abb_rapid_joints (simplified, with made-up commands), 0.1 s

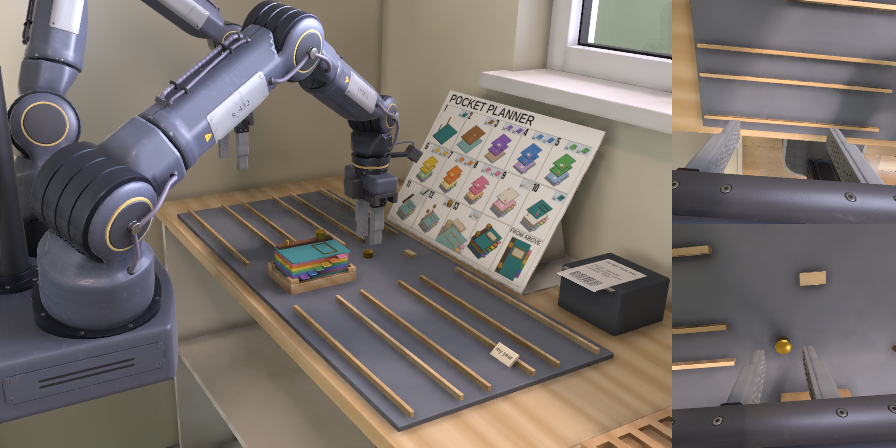R joints -27 70 -6 58 -14 62 31, 579 36 55, -1 0 -100, 1 -100 0, 36. L joints -1 18 -8 109 -22 53 7, 413 280 160, -1 0 -100, 1 -100 0, 85. Torso joints 480. Base. Camera -88 -1059 552, 45 82 -35, 88 -48 1
T_ROB_R: MoveAbsJ [-26.5,70.0,-6.4,57.6,-14.0,61.8,31.0], v10, fine, tool0;
T_ROB_R: g_MoveTo 36.3;
T_ROB_L: MoveAbsJ [-1.1,18.2,-8.1,108.9,-21.9,53.0,7.1], v10, fine, tool0;
T_ROB_L: g_MoveTo 85.0;
Set_torso [479.8];
Set_base [0.0,0.0,0.0];

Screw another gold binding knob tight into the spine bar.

T_ROB_R: MoveAbsJ [-26.0,72.0,-6.6,57.8,-14.1,59.5,31.2], v150, fine, tool0;
Set_base [0.0,-0.1,0.0];
